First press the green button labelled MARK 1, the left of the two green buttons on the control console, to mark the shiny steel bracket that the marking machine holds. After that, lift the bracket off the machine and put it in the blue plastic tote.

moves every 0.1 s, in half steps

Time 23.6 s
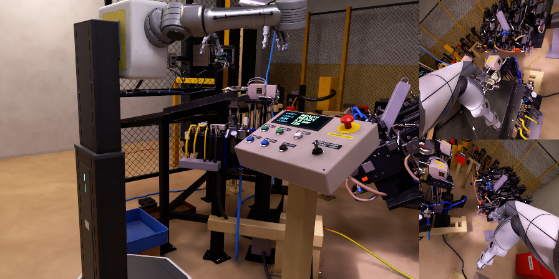C512 R570480651500600500579500561104t509490633i525612635m507613635r489613631e565458551 L502485747500600500421500439104t509510633i525388635m506387635r489387631e402466757

R499498498 L499498498
Rt501505501i500504499m500501500
Rt504527505i501516493m500510499r500504499
R496498498t511565500i503531482m499525495r498513496 L496498498
Rt517593479i504536474m499537487r495532484
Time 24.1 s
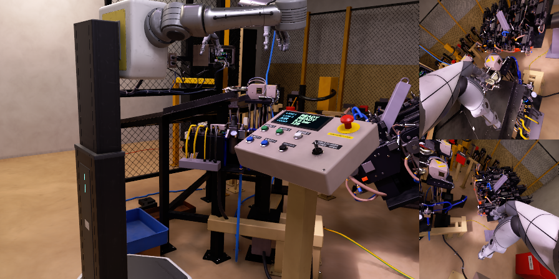C512 R570480651500600500579500561093t513517638i526628628m506624634r488618630e565458551 L502485747500600500421500439104t509510633i525388635m506387635r489387631e402466757

Rt517585465i503526479m498539478r494532482
Rt511552469i501512488m499522485r494528479
Rt505520483m499510491r497510492
Rt502506494i498497503m500502499
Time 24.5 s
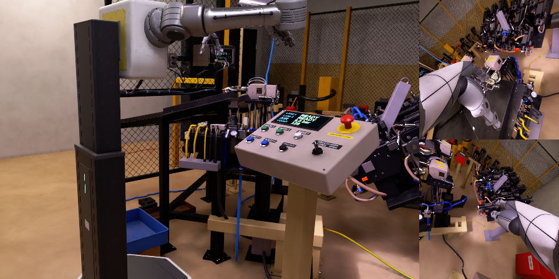C512 R570480651500600500579500561040t529601605i529653607m505661615r481654608e565458551 L502485747500600500421500439104t509510633i525388635m506387635r489387631e402466757

Rt499496499i492473521m499473517r501487511
Rt497479498i490438531m499422518r503445521
Rt494459490i492412522m501394480r506403497
Rt494451484i498427506m503419449r507409455
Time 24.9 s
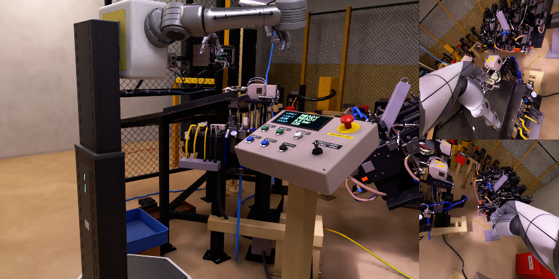C512 R570480651500600500579500561000t526581605i517597638m504582630r484594629e565458551 L502485747500600500421500439104t509510633i525388635m506387635r489387631e402466757

Rm503465451r505449446
Rt500490488i502481496r502487466
Rt500497497i500495499m500499494
Rt500498498i500498499m500500498r500500494
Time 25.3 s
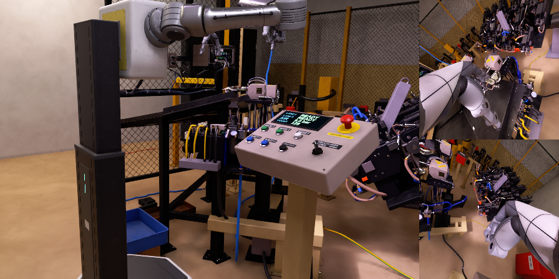C512 R570480651500600500579500561000t523550588i519553635m507547581r489543575e565458551 L502485747500600500421500439104t509510633i525388635m506387635r489387631e402466757

R506504494501496497500i500498499
R517510490501490495500i500498500
R529518483503484493500i500498499
R539524475504478491500
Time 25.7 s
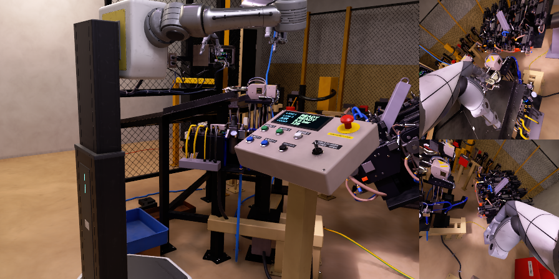C512 R574483649503600501575498566000t523548586i519551634m507547580r489543571e564459546 L502485747500600500421500439104t509510633i525388635m506387635r489387631e402466757

R545532466506474487500i500499500
R548540460507470484500i500499500
R548546451507468484500i500499500
R542552442504468484500i500502501
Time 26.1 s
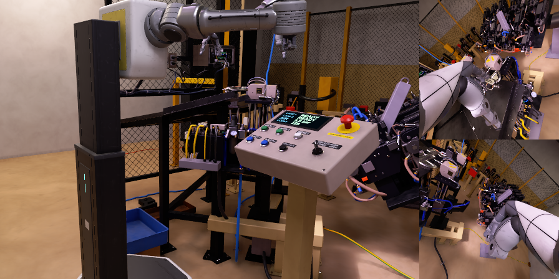C512 R584491642512599506559488580000t523548586i519549634m507547580r489543571e559463531 L502485747500600500421500439104t509510633i525388635m506387635r489387631e402466757

R534556436507466484500
R524558430507466484500
R514562422507468484500
R505564418505468485500
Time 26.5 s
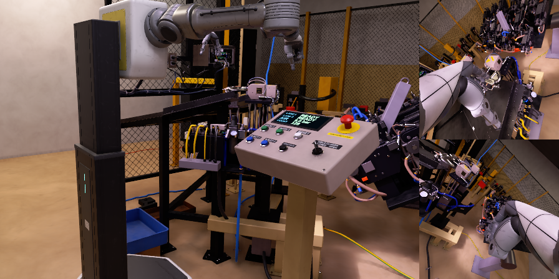C512 R591503628521597514536479591000t523548586i519551634m507547580r489543571e549462512 L502485746500600500421500439104t509510633i525388635m506387635r489387631e402466758

R493566414505468485500
R481564413505468485500
R469562413505468485500
R461560414505470485500
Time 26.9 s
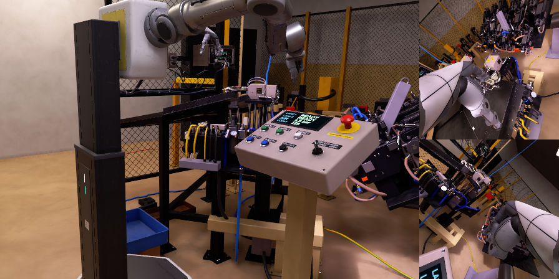C512 R588516610528593523511473596000t523548586i519551634m507547580r489543571e536451499 L502485746500600500421500439104t509510633i525388635m506387635r489387631e402466757

R458550430506474490500
R460536449503480493500
R464526463501486495500e483482491
R464524468501488495500e486480497
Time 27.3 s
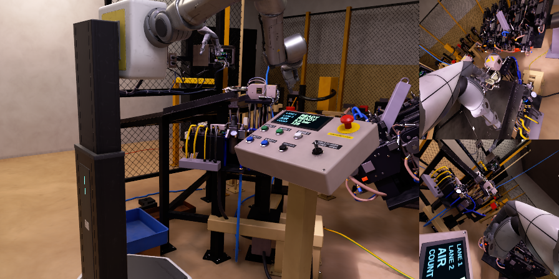C512 R582524599531590530494471595000t523548586i519551634m507547580r489543571e529442496 L502485746500600500421500439104t509510633i525388635m506387635r489387631e402466757

R461526465501486495500e490466503
R445526454504480491500e491442520
R425534440505474488500
R412534438503470486500
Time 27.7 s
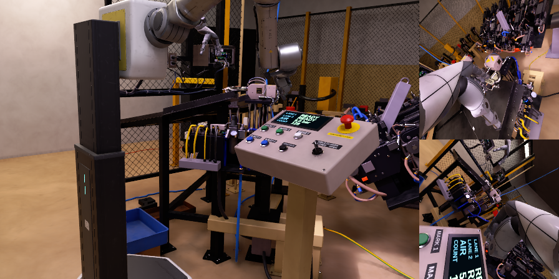C512 R572531589532587536479469593000t523548586i519551634m507547580r489543571e527431499 L502485746500600500421500439104t509510633i525388635m506387635r489387631e402466757

R409532440503468486500
R409532445503466486500
R414532453503468486500
R438540470504476491500
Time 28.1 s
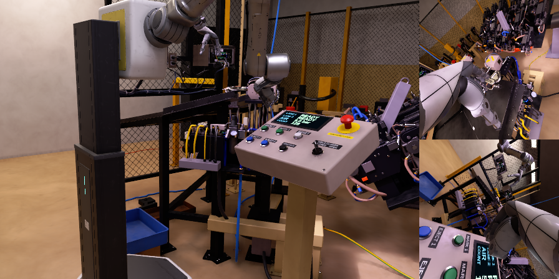C512 R555537579533582546456470585000t523548586i519551634m507547580r489543571e526425502 L502485747500600500421500439104t509510633i525388635m506387635r489387631e402466757

R463548485502484496500
R487546498
R502538503
R506520506
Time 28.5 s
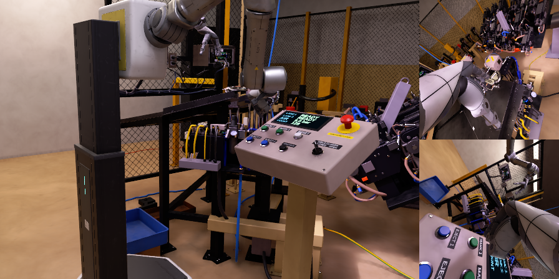C512 R551546578531581550450470581000t523548586i519551634m507547580r489543571e527437496 L502485746500600500421500439104t509510633i525388635m506387635r489387631e402466757

R499506503
R497498502499500498500
hold
hold
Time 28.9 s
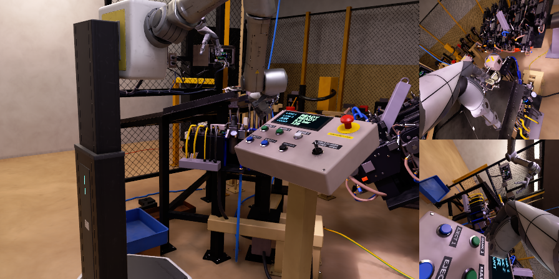C512 R551547578531581549450470581000t523548586i519551634m507547580r489543571e527439495 L502485746500600500421500439104t509510633i525388635m506387635r489387631e402466757

hold
hold
R495496499
hold
hold
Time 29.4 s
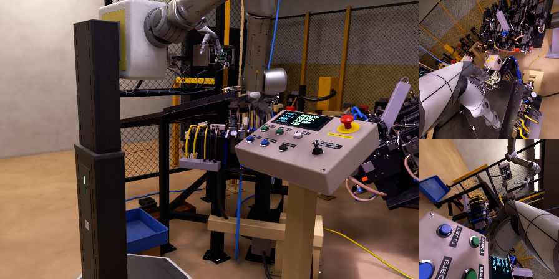C512 R551547578531581549450470581000t523548586i519551634m507547580r489543571e527438495 L502485746500600500421500439104t509510633i525388635m506387635r489387631e402466757

hold
hold
hold
R497504499
R500508500
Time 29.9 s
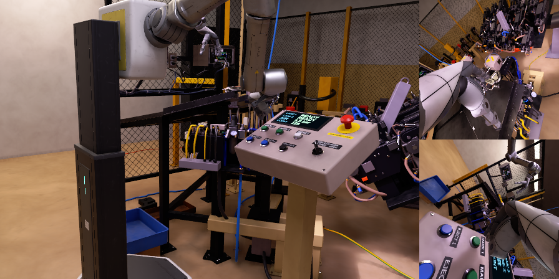C512 R551548578531581549450470581000t523548586i519551634m507547580r489543571e527439495 L502485746500600500421500439104t509510633i525388635m506387635r489387631e402466757

R500508500
R500508500
R500508500
R500508500
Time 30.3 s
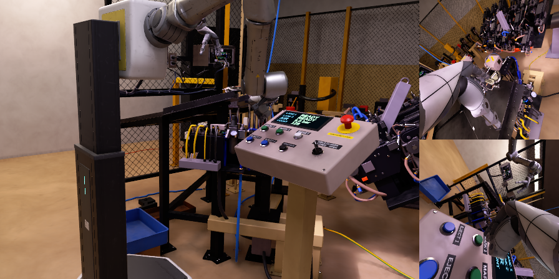C512 R552550578531581549450470581000t523548586i519551634m507547580r489543571e526442493 L502485746500600500421500439104t509510633i525388635m506387635r489387631e402466757

R500508500
R501508502
R501508502
R501508502
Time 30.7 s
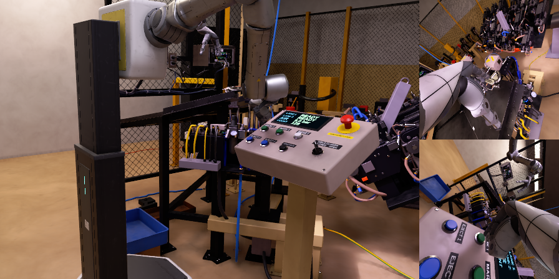C512 R553552578531581549450470581000t523548586i519551634m507547580r489543571e526446491 L502485746500600500421500439104t509510633i525388635m506387635r489387631e402466757

R500508500
R501508502
R499508503
R499508503
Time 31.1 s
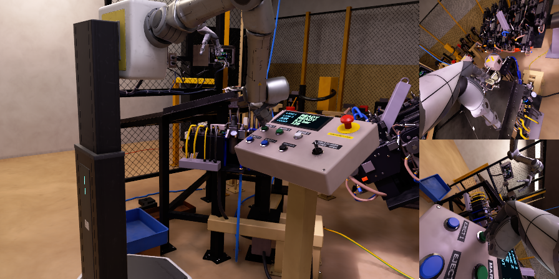C512 R553554579531581549450470581000t523548586i519551634m507547580r489543571e526450490 L502485746500600500421500439104t509510633i525388635m506387635r489387631e402466757

R501508502
R501508502
R501508502
R502510503
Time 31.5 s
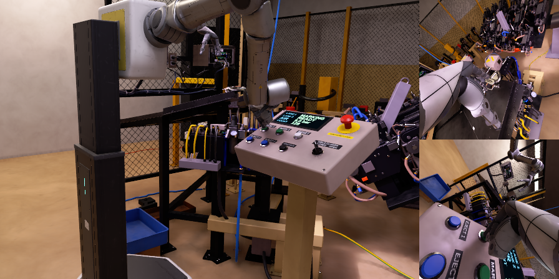C512 R554556579531581550450470581000t523548586i519551634m507547580r489543571e525453489 L502485746500600500421500439104t509510633i525388635m506387635r489387631e402466757

R497498499i499501500
hold
hold
Ri499503501
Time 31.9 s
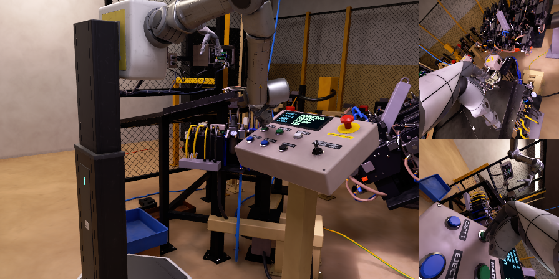C512 R554556579531581549450470581000t523548587i519550634m507547580r489543571e525452489 L503485747500600500421500439104t509510633i525388635m506387635r489387631e402466757

Ri499503501
hold
R493486497
R486466492
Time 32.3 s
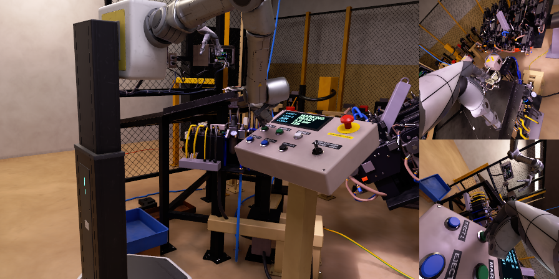C512 R553554579531581549450470581000t523548587i518553635m507547580r489543571e525451490 L502485746500600500421500439104t509510633i525388635m506387635r489387631e402466758

R474450476
R458442453i500499500
R449448430
R447466415
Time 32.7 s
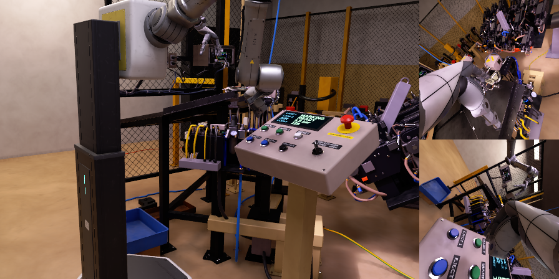C512 R545543568532581549450471581000t523548587i519552635m507547580r489543571e527428501 L502485747500600500421500439104t509510633i525388635m506387635r489387631e402466757

R448480405
R449486402
R449486402
R447486403
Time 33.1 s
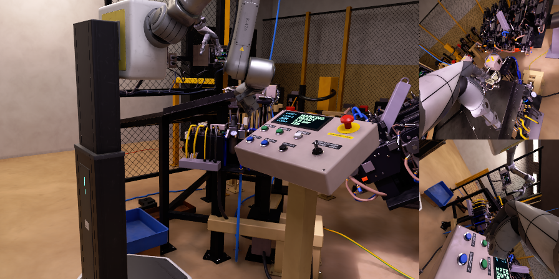C512 R535540548532581549450471581000t523548587i519552635m507547580r489543571e527420507 L502485746500600500421500439104t509510633i525388635m506387635r489387631e402466757

R452486415
R461490435
R474494457
R486496480
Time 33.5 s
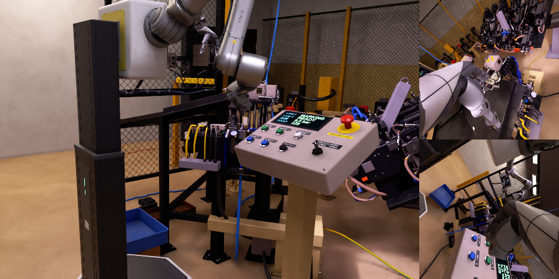C512 R529538536532581549450470581000t523548587i519552635m507547580r489543571e527419508 L502485746500600500421500439104t509510633i525388635m506387635r489387631e402466757

hold
hold
hold
Lm500501500
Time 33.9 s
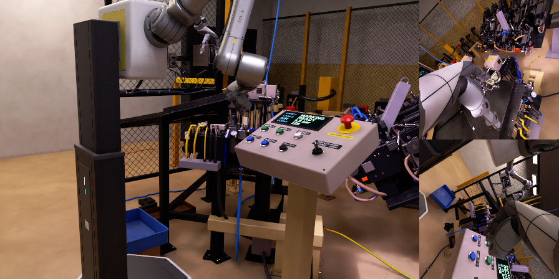C512 R529538536531581549450470581000t523548587i519552635m507547580r489543571e527419508 L502485746500600500421500439104t509510633i525388635m506387635r489387631e402466757

Li497500500m499516499r500509501
Li494500500m498543486r499540495
Li493500500m500558461r500566467
Li494500500m501545450r500556446
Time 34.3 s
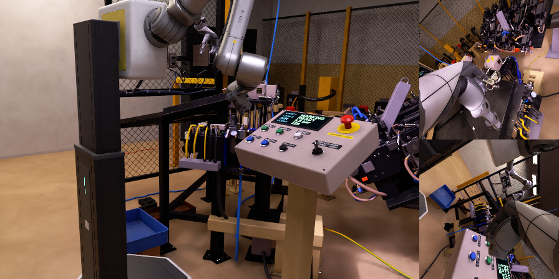C512 R528538536531581549450470581000t523548587i519552635m507547580r489543571e527419508 L502485746500600500421500439079t509510633i518388634m505442609r487444613e402466757

Lm502521462r502527452
Li499500500r501505475
Lm500501494r501500490
Lr500499494
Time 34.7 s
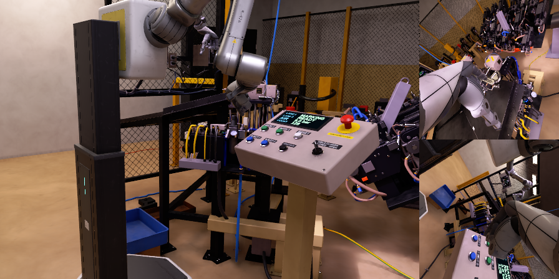C512 R528538536531581549450470581000t523548587i519552635m507547580r489543571e527419508 L502485746500600500421500439074t509510633i516388634m506453581r489457574e402466757

L501502506501502502500t501495500i500508501m500500499
L513510518504506502500t501492501i500511501r500500499
L526520531506510506500t502490500i500511500
L537528546508512509500t502490500i500505500
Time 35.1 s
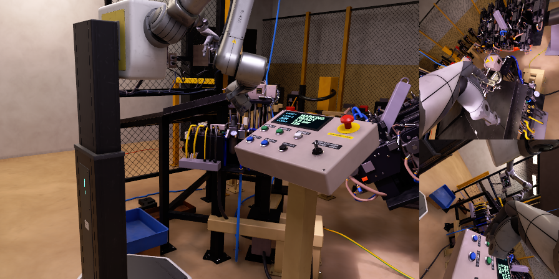C512 R528538536531581549450470581000t523548587i519552635m507547580r489543571e527419508 L506488751496600503418499443058t510500634i517400635m506453580r489457572e405467757

L545534557511516510500t501495500i500505500
L553540566512520512500t501495500i500504500
L555544569513520513500t500495500i500505500
L558544570514520512500t501484500i501514500m500500497r500500498
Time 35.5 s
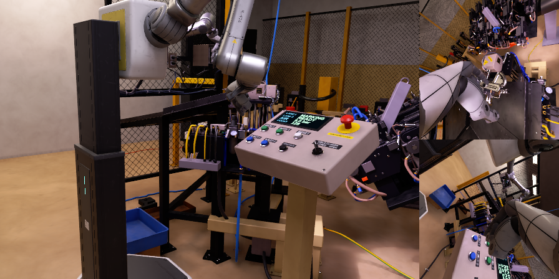C512 R529538536531581549450470581000t523548587i519552635m507547580r489543571e527419508 L518496765487599511411494455048t511493634i517405635m506453580r489457572e415470756

L558544570516522511500t500499500i500501500m501500500r500500499
L558544570516522511500m500500501r500500501
L555544569517522513500i499493500r500500501
L550544568518524515500
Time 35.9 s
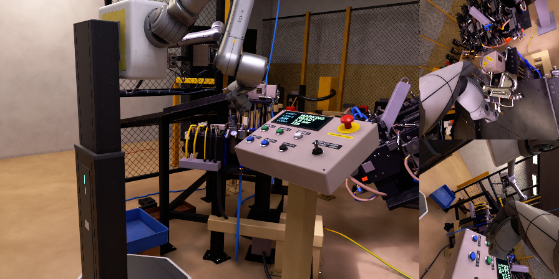C512 R529538536531581549450470581000t523548587i519552635m507547580r489543571e527419508 L530506780480595524406488468047t511493634i516405635m506453581r489457572e428472753

L545544568515524514500
L543548572512518509500
L537550571510514506500
L526548564510512506500
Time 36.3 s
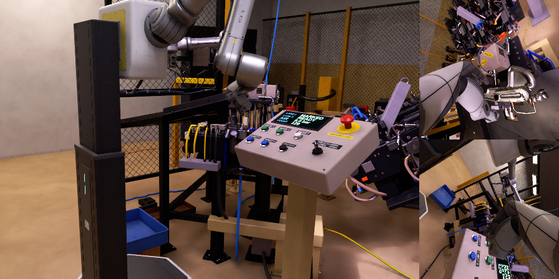C512 R529538536531581549450470581000t523548587i519552635m507547580r489543571e527419508 L539516795476591533404482480048t511493634i516405635m506453581r489457571e442473747

L516540554509510504500
L507530540508508502500
L504518526505506501500
L500508512
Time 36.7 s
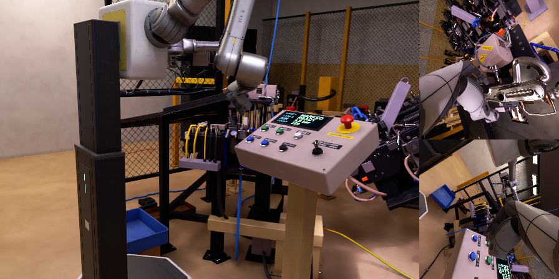C512 R529538536531581549450470581000t523548587i519552635m507547580r489543571e527419508 L541522803475589538403480484048t511493634i516405635m506453581r489457571e451474742

hold
hold
hold
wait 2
L495498499
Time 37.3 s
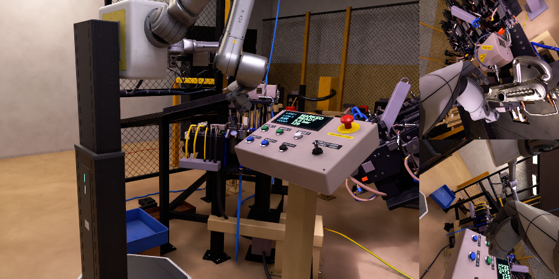C512 R529538536531581549450470581000t523548587i519552635m507547580r489543571e527419508 L541522803475589538403480484048t511493634i516405635m506453581r489457571e451475742

L492496498
hold
hold
hold
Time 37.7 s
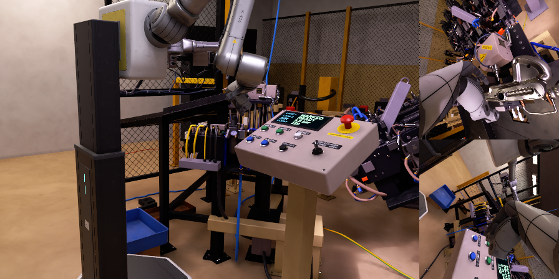C512 R528538536531581549450470581000t523548587i519552635m507547580r489543571e527419508 L541522803475589538403480484048t511493634i516405635m506453581r489457571e450475742

L498508504
L500518507
L501532509
L501538509500498500500
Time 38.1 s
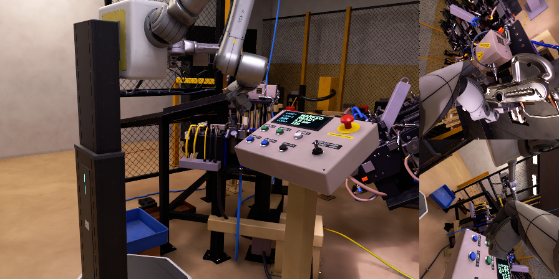C512 R529538536531581549450470581000t523548587i519552635m507547580r489543571e527419508 L542527805475589538403480484048t511493634i516405635m506453581r489457571e453476741

L498536508
L497530502
L496524500
L495520499
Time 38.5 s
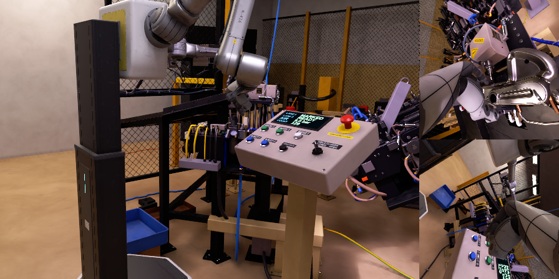C512 R529538536531581549450470581000t523548587i519552635m507547580r489543571e527419508 L542533806475589538404480483048t511493634i516405635m506453581r489457571e455479738

L495514499
L495510499
hold
hold
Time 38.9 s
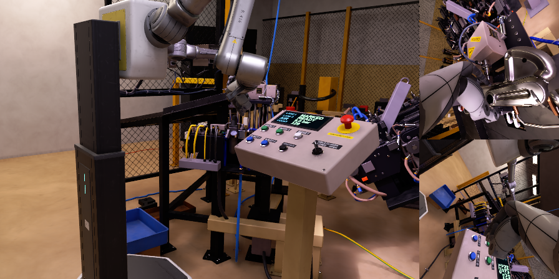C512 R529538536531581549450470581000t523548587i519552635m507547580r489543571e527419508 L542535805475589538404480483048t511493634i516405635m506453581r489457571e456481738

hold
hold
hold
L495496499
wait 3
L493500497
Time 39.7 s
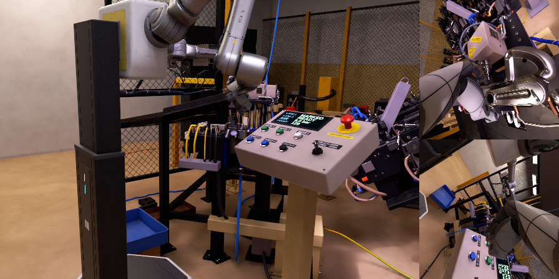C512 R529538536531581549450470581000t523548587i519552635m507547580r489543571e527419508 L542535805475589538404480483048t511493634i516405635m506453581r489457571e455480738

L495502496t500498500i500502500
Lt501495500i500505500
L496500498
Lt501495500i500505500
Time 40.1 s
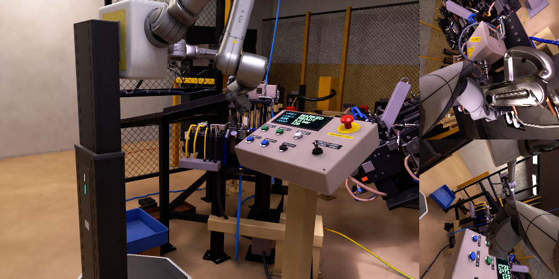C512 R529538536531581549450470581000t523548587i519552635m507547580r489543571e527419508 L542535805475589538404480483042t512490634i516409635m506453581r489457571e455481738

Lt501496500i500505500
Lt501496500i500505500
Li500499500
Lt500498500i500504500m500500499
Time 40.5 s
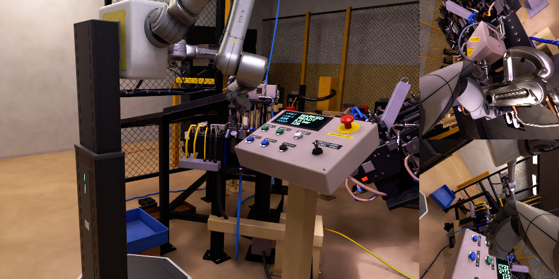C512 R529538536531581549450470581000t523548587i519552635m507547580r489543571e527419508 L542535805475589538404480483038t513486634i516411636m506453581r489457571e455481738

Lt500490500i501512499m500500497r500500497
Lt501482498i502521497m500500496
Lt501479497i502520497r500500497
Lt502476496i501518497m500500497r500500497
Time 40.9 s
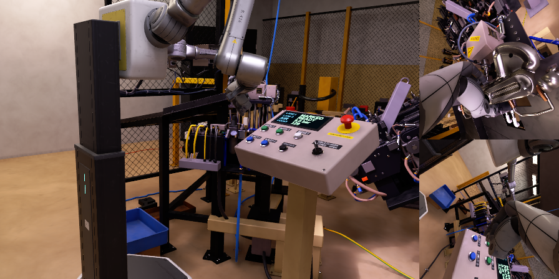C512 R528538536531581549450470581000t523548587i519552635m507547580r489543571e527419508 L541535805474589538404479483027t513482634i518424634m506453577r489457568e455481738

Lt502478496i501516496m500500497r500500497
Lt502477496i501517496m500500497r500500497
Lt502477495m500500497r500499497
Lt502477495m500500497r500499497
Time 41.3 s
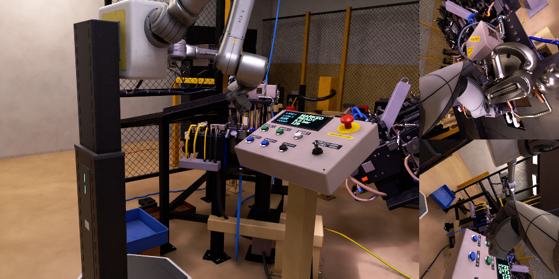C512 R529538536531581549450470581000t523548587i519552635m507547580r489543571e527419508 L542535805474589538404479483027t513482634i518425634m506453573r489456564e455481738

Lt502477495i501515496m501500497r500499497
L496496498502500499500t502472494i501519495m501500497
L498488497505500501500t504462489i503529490m500499497r500499498e504490500
L497478495510500506500t504461488i503530489
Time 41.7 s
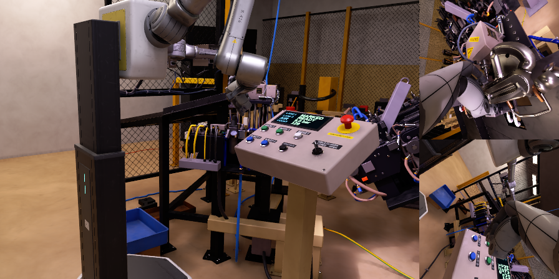C512 R529538536531581549450470581000t523548587i519552635m507547580r489543571e527419508 L542535805474588540404479484024t514479634i519427634m507452569r489455561e454480739

L495466491512500509500t504458486i503533487r500498499
L485462490517500513500t503469489i503530488
R495498499 L478460483520502514500t503466487i500517494m500500499
L472462477521502516500t503465486i498510497
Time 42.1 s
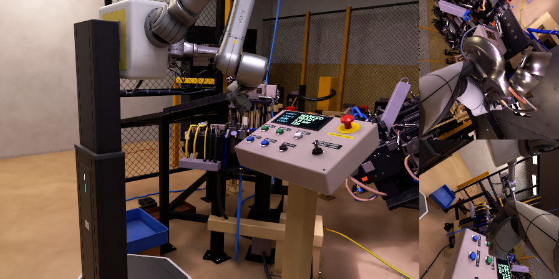C512 R529538535531581549450470581000t523548587i519552635m507547580r489543571e527419508 L539527803467579552406472482008t515471633i521442630m508451568r489453560e451478741

L468460477521500516500t503467487i500514495
L470458473518502515500t503468488i500515494
L473460474515502514500t503467487i501517493
L475466478513500511500t503467487i501517492
